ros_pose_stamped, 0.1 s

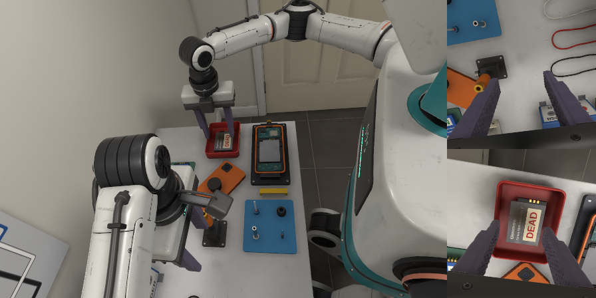R 493 -146 53, 0 0 -100, -96 -28 0, 62. L 385 190 142, 0 0 -100, -24 97 0, 65. Base. Camera 206 285 601, 36 -53 -77, -92 -36 -18
right_pose: {position: {x: 0.4933, y: -0.1463, z: 0.0531}, orientation: {x: 0.801, y: -0.599, z: 0.000, w: 0.000}}
right_gripper: {position: 0.0622}
left_pose: {position: {x: 0.3850, y: 0.1900, z: 0.1424}, orientation: {x: 0.120, y: -0.993, z: -0.002, w: 0.002}}
left_gripper: {position: 0.0646}
base: {forward: 0.0000, left: 0.0000, turn_left: 0.000}

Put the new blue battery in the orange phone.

right_pose: {position: {x: 0.5116, y: -0.1117, z: 0.0611}, orientation: {x: 0.803, y: -0.596, z: 0.000, w: 0.000}}
left_pose: {position: {x: 0.3853, y: 0.1902, z: 0.1421}, orientation: {x: 0.120, y: -0.993, z: -0.001, w: 0.002}}
base: {forward: -0.0001, left: 0.0000, turn_left: 0.000}
